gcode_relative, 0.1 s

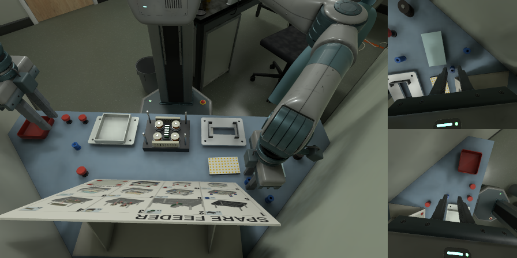R 599 -285 128, 0 0 -100, -100 -1 0, 32. L 723 293 29, 0 0 -100, 100 1 0, 32. Base. Camera 921 121 578, -56 1 -83, -1 100 2

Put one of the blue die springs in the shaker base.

T2 G91 G1 X0.6 Y-0.6 Z-0.5
